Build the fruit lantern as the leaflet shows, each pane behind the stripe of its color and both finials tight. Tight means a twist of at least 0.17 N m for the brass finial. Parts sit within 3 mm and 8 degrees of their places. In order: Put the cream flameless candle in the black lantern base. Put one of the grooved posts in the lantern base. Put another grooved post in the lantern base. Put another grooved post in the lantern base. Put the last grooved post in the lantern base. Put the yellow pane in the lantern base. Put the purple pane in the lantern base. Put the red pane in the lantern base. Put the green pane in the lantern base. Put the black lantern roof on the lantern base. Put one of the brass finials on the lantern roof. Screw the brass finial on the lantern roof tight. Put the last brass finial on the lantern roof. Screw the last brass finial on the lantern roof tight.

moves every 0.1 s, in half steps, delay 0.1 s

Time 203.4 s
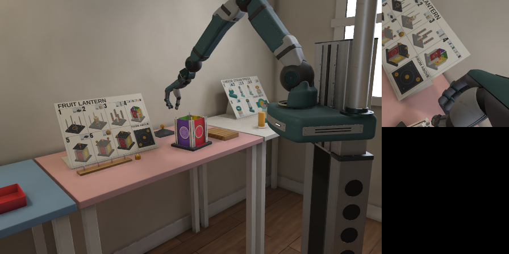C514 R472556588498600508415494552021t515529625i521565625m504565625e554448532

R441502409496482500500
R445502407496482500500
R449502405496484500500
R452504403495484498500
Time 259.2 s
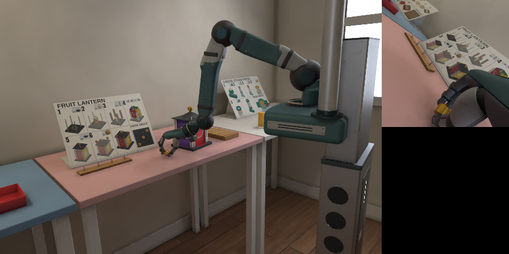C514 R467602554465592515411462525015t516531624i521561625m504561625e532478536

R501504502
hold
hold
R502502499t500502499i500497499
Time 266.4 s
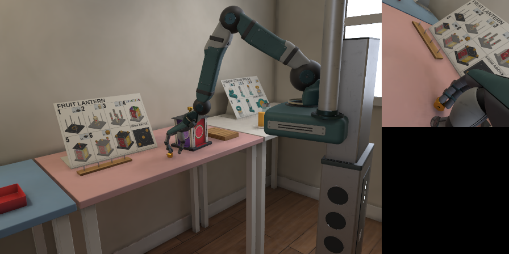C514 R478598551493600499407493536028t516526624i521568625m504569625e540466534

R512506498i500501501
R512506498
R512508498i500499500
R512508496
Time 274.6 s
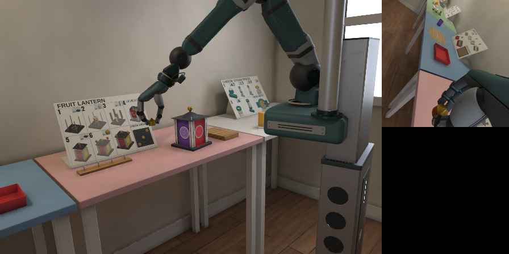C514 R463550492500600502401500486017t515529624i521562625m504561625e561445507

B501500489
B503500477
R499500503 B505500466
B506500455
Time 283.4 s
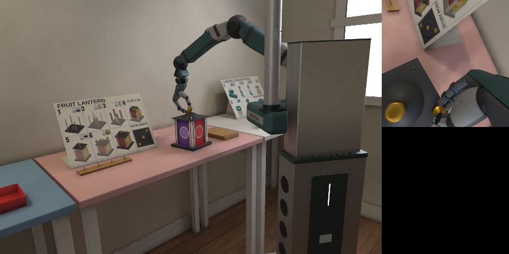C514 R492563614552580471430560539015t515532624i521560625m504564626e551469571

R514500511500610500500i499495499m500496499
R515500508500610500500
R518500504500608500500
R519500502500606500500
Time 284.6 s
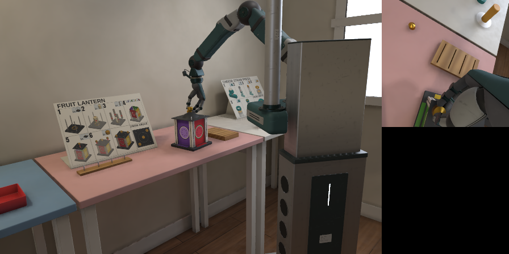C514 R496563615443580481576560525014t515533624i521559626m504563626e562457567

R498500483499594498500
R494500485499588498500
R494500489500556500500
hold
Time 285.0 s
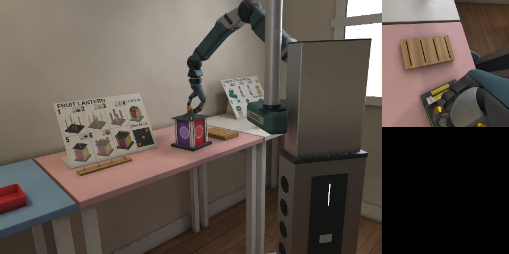C514 R496563614443580519576560474014t516533624i521560626m504564626e561455563

hold
R496500500500500500500
hold
hold
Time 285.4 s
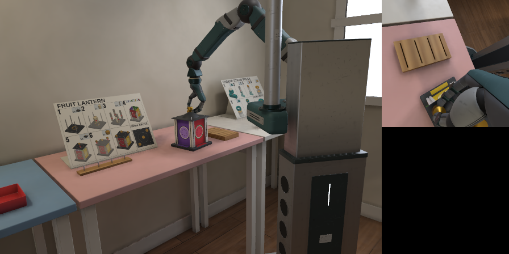C514 R496563614444580522575560471014t516533624i521560626m504564626e561455563

R496496500501496502500t500504499i500496499m500497499
R496494500501490502500t500501500i500499500m500499500
R498492505501458502500t500499500i500501500m500501500
R498492510500424500500t500496500i500503499m500503499
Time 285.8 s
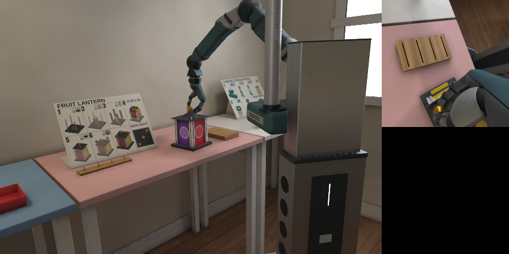C514 R496563614443580518576560476014t516534624i521561626m504565627e561455563

R496496513500408500500t500493500i500504499m500505499
R496498513500404500500t500493501i500508499
R495500512501404502500
R493500513501404502500i500504500
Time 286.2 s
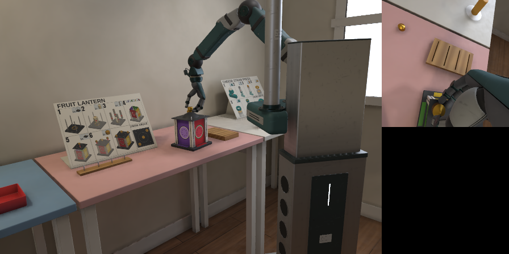C514 R495562614444580478575560529027t516527624i521568625m504569626e562456566

R491500509500402500500i499500500
R488500506500400500500t500499500i500498500
R487500505500400500500
R488500504500398500500
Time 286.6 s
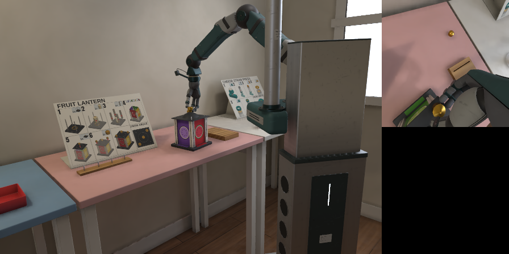C514 R494562615478580444530560574029t516525625i521569625m504569626e559461570

R487500500501396502500
R486500498501396502500
R487500493500394500500
R488500490500394500500
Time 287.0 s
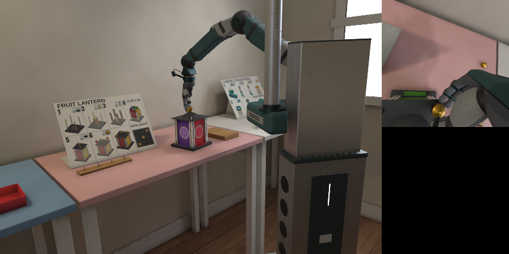C514 R493562615517580442477560577029t516525625i521569625m504569626e556465572

R490500489500392500500
R492500488500392500500
R493498486500392500500
R497500486500392500500
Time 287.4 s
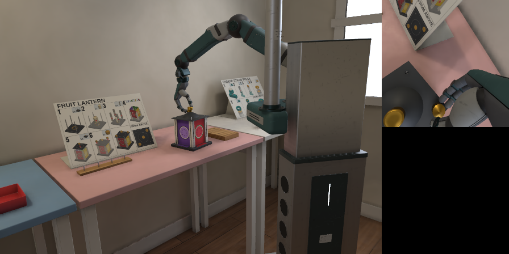C514 R492562614553580472429560537029t516525625i521569625m504569626e552469572

R502500486500390500500
R504500487500390500500
R506502486500392500500
R507504487500400500500
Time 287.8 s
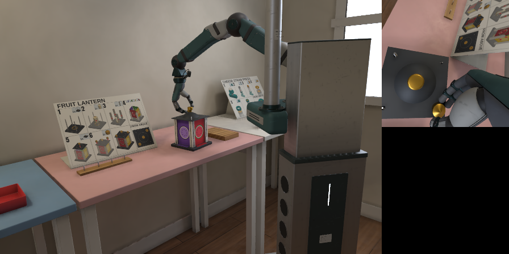C514 R492562613557580520424560474029t516525625i521569625m504569626e550468568

R507504492500438500500
R504502498500478500500
hold
hold
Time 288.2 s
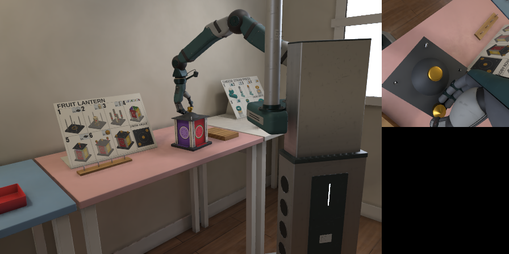C514 R493563612545580540439560448029t516525625i521569625m504569626e551465565

R500500500t500506500i500495500m500494500
R500502500
R498502501500502500500t500506500i500495500m500494500
R498500501500510500500t500505500i500495500m500499500
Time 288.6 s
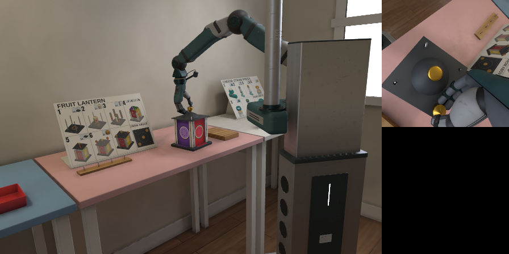C514 R493563612546580539439560448019t516530625i521564626m504564626e551465566

R498500505500544500500t499505500i500495500
R496500509500582500500t499505500i500499500
R494500514500602500500t500501499i500498499m500498499
R498502517500608500500t501506498i499495499m500495499
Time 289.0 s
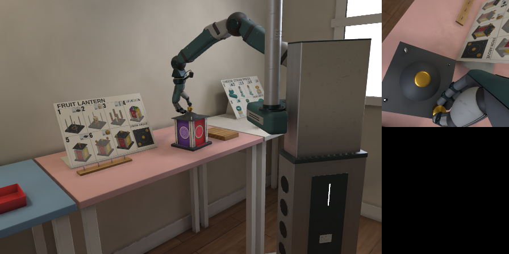C514 R492563613557580518424560477015t514533625i522562626m504565626e550467567

R500500518500610500500t501507497i499494498m500495498
R505500518500610500500t501507498
R508500516500610500500
R512500514500610500500
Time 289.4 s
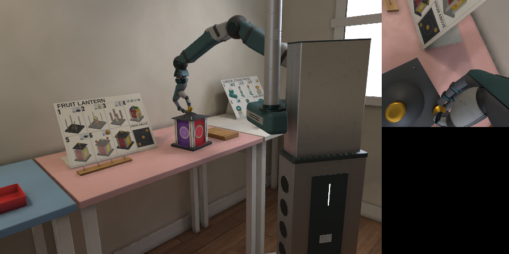C514 R492563614549580465435560546014t515534624i521561625m504565626e551469572

R515500512500608500500
R515500508500608500500
R516500505500606500500
R519500502500606500500
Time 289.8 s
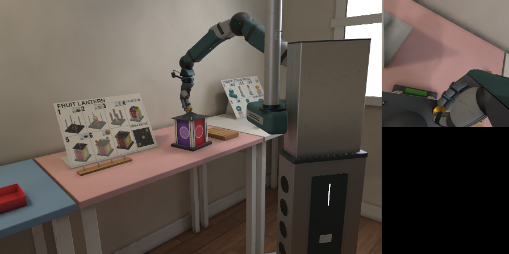C514 R493563615515580442480560577014t515534624i521561625m504564625e555467573

R517500498500604500500
R518500495500602500500
R516500492500602500500
R513500491499600498500
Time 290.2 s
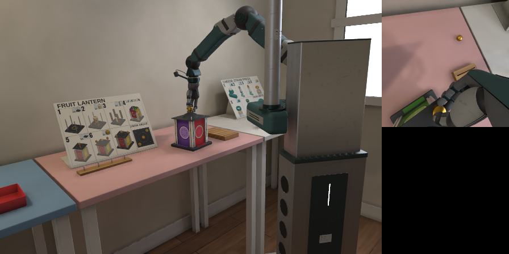C514 R494563615465580451546560566014t516534624i521561625m504564625e560460570

R511500487499598498500
R509500486500598500500
R505500484500598500500
R502500483499596498500
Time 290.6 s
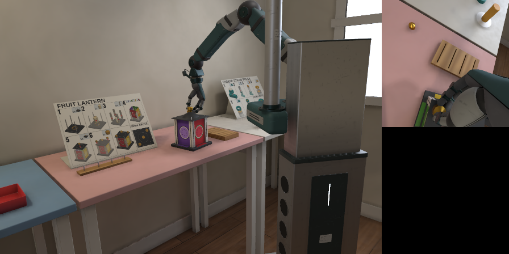C514 R495563615442580482576560525014t515534624i521561625m504564625e562456567

R501500484499594498500
R499500485500586500500
R497502490500556500500
hold
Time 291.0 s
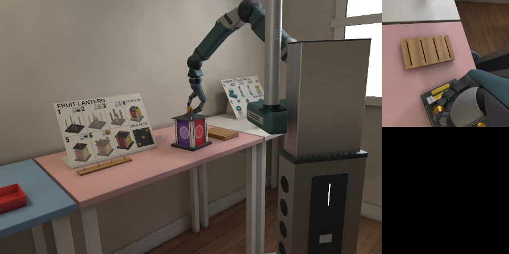C514 R496563614443580520575560474013t516534624i521561625m504564625e561455563

hold
hold
R497496499500496500500t500503499i500498499m500498499
R497494499500490500500t499500500i499500500m500499500
R498494505500458500500t500498500i500502500m500502500
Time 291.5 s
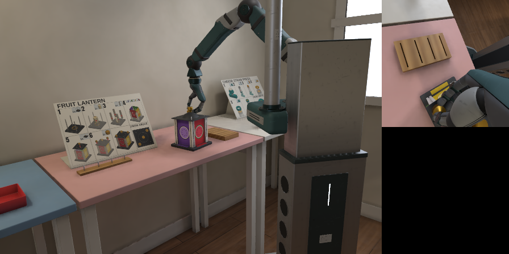C514 R496563614444580521575560471013t516534624i521561625m504564625e561455563

R498494510500424500500t500495500i500504500m500504500
R498496513501406502500t500492500i500506500m500507500
R496498513501404502500t500493500i500506500m500503500
R495500512500404500500i500504500
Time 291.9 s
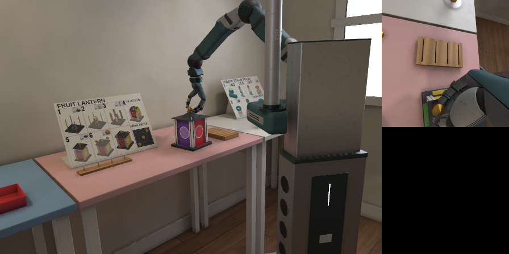C514 R495562614440580494580560508022t515530624i521566625m504568625e562455565

R493500513500404500500i500501500
R490498512500402500500
R488500508500400500500
R487500505501400502500
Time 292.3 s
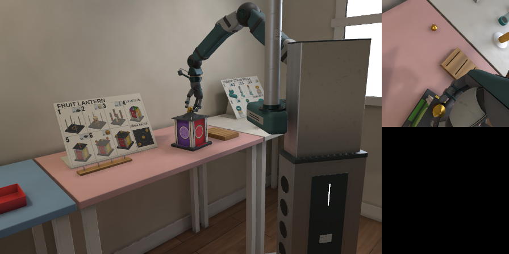C514 R494562615459580456555560558029t515525624i521569625m504569625e561459569

R488500502501398502500
R487500500500396500500
R485500497500396500500
R486500494500394500500
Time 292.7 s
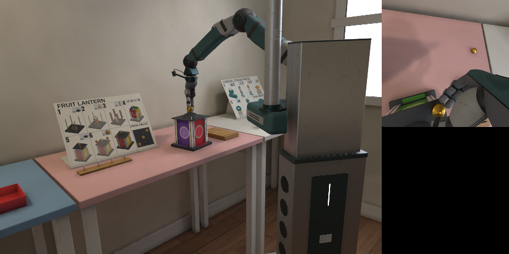C514 R493562615506580440492560579029t515525624i521569625m504569625e556465572

R488498490500394500500
R492498488500392500500
R494500488500392500500
R493500486500392500500
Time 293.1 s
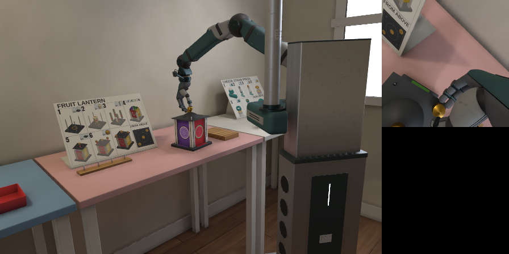C514 R492562614543580458443560556029t515525624i521569625m504569625e552468572

R497500486500392500500
R502500486500390500500
R504500487500390500500
R506504486500392500500
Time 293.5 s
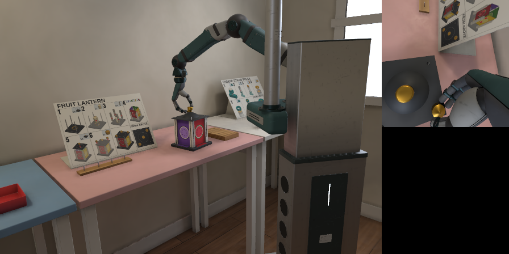C514 R492562613560580502420560498029t515525624i521569625m504569625e550468569

R507506487500400500500
R507504492500438500500
R504500498500478500500
hold
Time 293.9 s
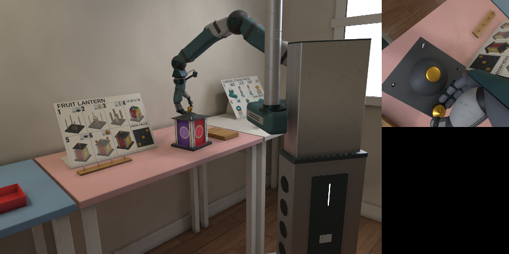C514 R493563612546580539438560449029t515525624i521569625m504569625e551465566

hold
R500502500t500505500i500495500m500495500
R500504500
R500502500500502500500i500494500m500495500
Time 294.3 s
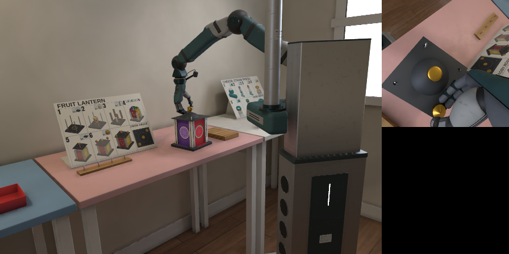C514 R493563612546580539439560448027t515526624i521568626m504568625e551465566

R498500501500510500500t500504500i500494500m500495500
R496500505500544500500i500494500m500499500
R494500510500582500500t500503500i500499500
R495500516500602500500t500504500
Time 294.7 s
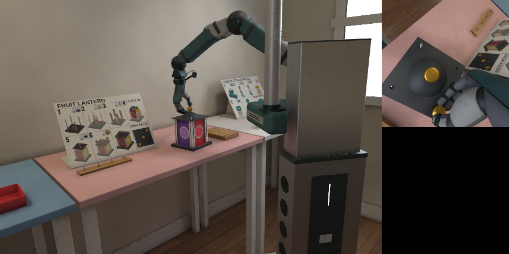C514 R492563612551580532433560457016t515532624i521561626m504563626e550466566

R498500517500608500500t500502499i500496499m500497499
R502500517500610500500t500505498i500493498m500495499
R505502518500610500500
R508500516500610500500m501496499
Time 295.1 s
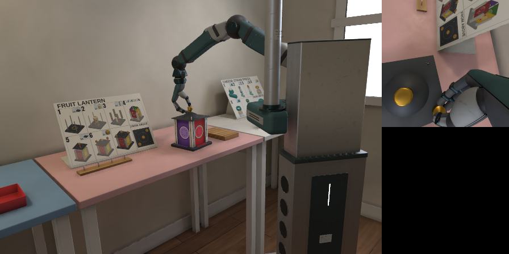C514 R492563613559580488422560516014t515533624i521560626m504564626e550470570

R514500513500610500500
R514500511500610500500
R517500507500608500500
R518500504500606500500
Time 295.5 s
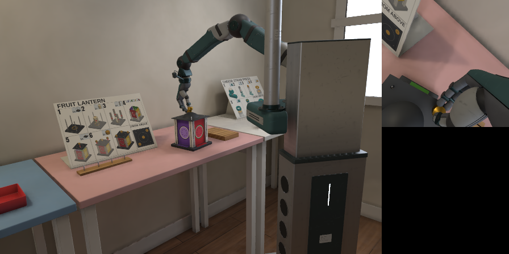C514 R492563615526580446465560572013t515533624i522559625m504564626e554467573

R519502502500606500500
R519500497500606500500
R517500493499604498500
R516500492499602498500
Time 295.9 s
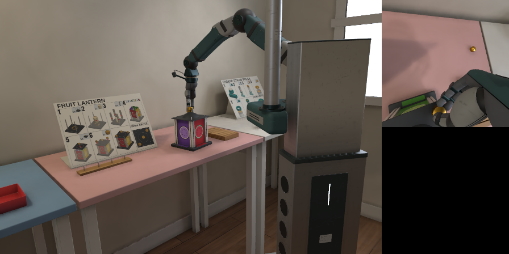C514 R494563616480580443526560576013t515533624i522559625m504564626e559461571

R514500488500600500500
R512500485500598500500
R510502484499598498500
R505502484499596498500
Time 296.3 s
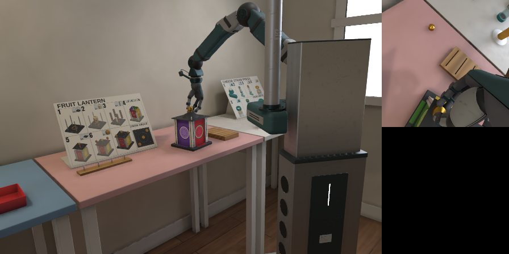C514 R495563615447580471570560539013t516534624i522559625m504564626e562457567

R502502483499596498500
R498500483500594500500
R496500484500588500500
R494500489500556500500
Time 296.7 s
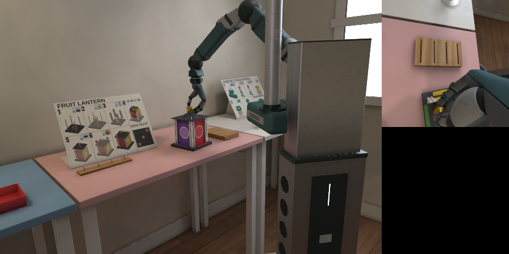C514 R496563614440580507579560490013t516534623i522559625m504564626e562455564

hold
hold
hold
R495498498t500503499i499497499
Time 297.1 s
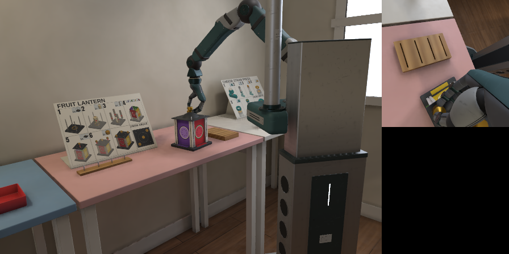C514 R496563614444580522575560471013t516534623i522559625m504565626e561455563

R495494498500490500500t500498500i499502500m500499499
R496492505500456500500t500493501i500508500m500503499
R496494509501424502500t499491501i500508500m500504499
R498496513501408502500i500507500
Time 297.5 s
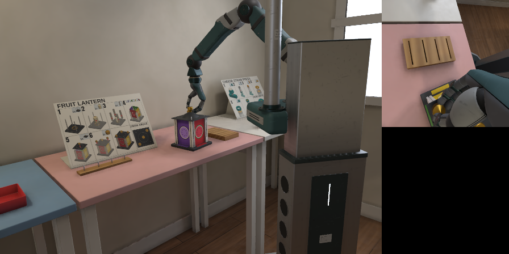C514 R495562614441580509579560487020t516530624i522565626m504566625e561455563

R498498514500404500500i499504500
R495500512500404500500t500498500i499501500
R492500511500404500500i500499500
R491500509500402500500
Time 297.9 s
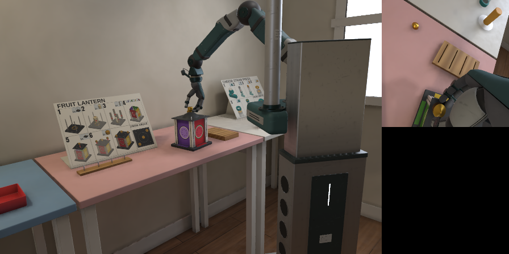C514 R495562615449580469569560541029t515525624i521570626m504569625e562457567

R488500506501400502500
R487500505501400502500
R486500503500398500500
R487500500500396500500
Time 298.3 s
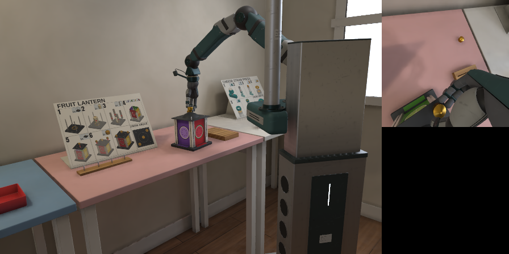C514 R493562615483580442523560577029t515525624i521569626m504569625e559461570

R486500498500396500500
R487500493500394500500
R488500490500392500500
R490500489501392502500
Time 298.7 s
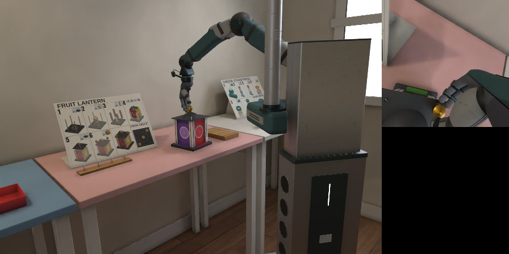C514 R492562615529580447462560570029t515525624i521569626m504569625e554467572

R492500488501392502500
R495500487500392500500
R499500485499392498500
R501500484500392500500
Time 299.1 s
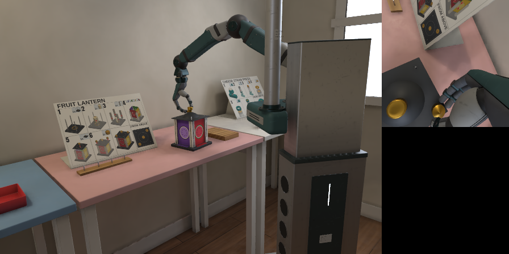C514 R492562614558580484423560522029t515525624i521569626m504569625e551469571

R503500485500390500500
R506502486500392500500
R508504489500400500500
R506504495500436500500
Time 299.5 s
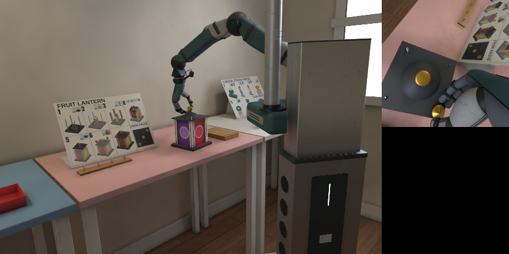C514 R492563613552580530431560460029t515525624i521569626m504569625e550467567

hold
hold
hold
R502502499t500504500i500494500m500495500
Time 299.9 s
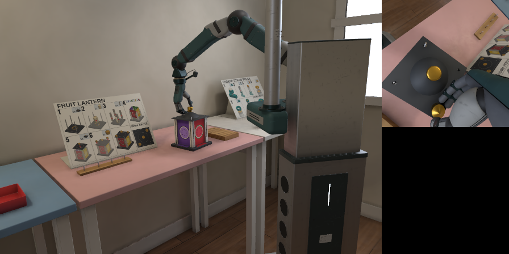C514 R492563613545580539439560448029t515525624i521569626m504569625e551465566

R502504499499502498500
Rt500504500i500494500m500495500
R501502502500510500500t500504500i500494500m500495500
R498500505500544500500t500504500i500498500m499500500
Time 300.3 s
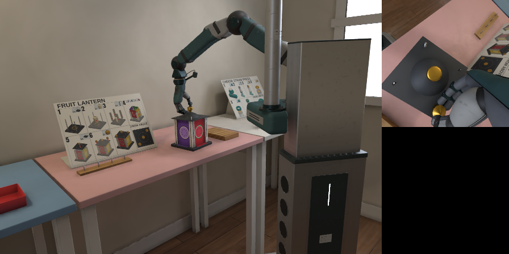C514 R492564612547580538439560449019t515529624i521563626m504564625e550466566

R495500512500582500500i500500499
R495500516500602500500t500504500m500500499
R498500517500610500500t500504500
R500500518501610502500t500503499i499496499m501497499
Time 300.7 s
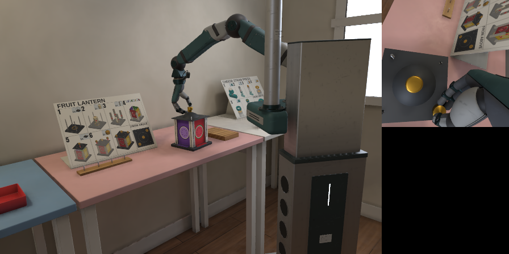C514 R492564613560580506421561492016t515533624i522562625m504565625e549469568

R504502516501610502500t501504498i499494499
R506500515500610500500
R509500513500610500500m500497499
R514500513500608500500t500504499
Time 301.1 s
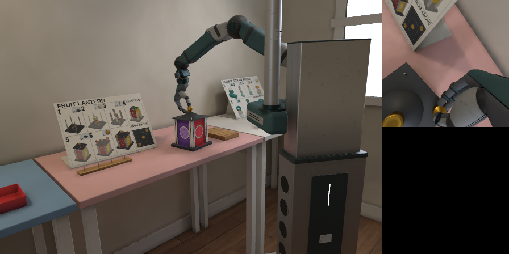C514 R492564614546580460440560552014t515533624i521560625m505564625e551469572

R516500510500608500500
R519500506500608500500
R519502502500606500500
R517500498500604500500
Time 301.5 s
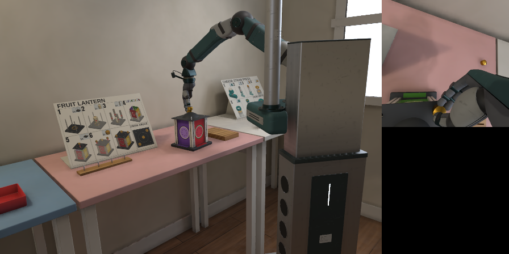C514 R493564616503580440496560580013t515533624i521560625m504564625e556465572

R518500495500602500500
R516500492499602498500
R515500490499600498500
R511500487499598498500
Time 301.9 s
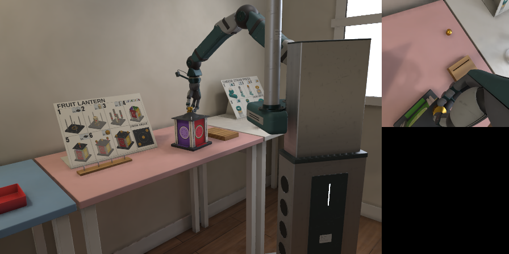C514 R495564616457580458557560556013t515534624i521560625m504564625e561459569

R510500484500596500500
R507500483500596500500
R504500482499596498500
R500500482499594498500
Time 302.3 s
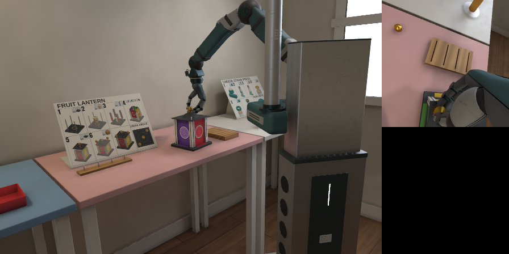C514 R496564615440580497580560504013t515534624i521560625m504564625e562455565

R498500483499588498500
R496500488500556500500i500496499
hold
hold
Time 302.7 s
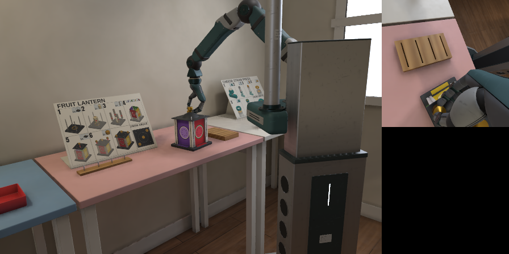C514 R496564614444580522574560471013t515534624i521560625m504564625e561455563

Rt500504499
Rt500503499i500497499m500498500
R496498497500496500500t500501500i500499500m500499500
R497494499500488500500t500499500i500501500m500501500
R497492504500458500500t500496500i500503500m500503500
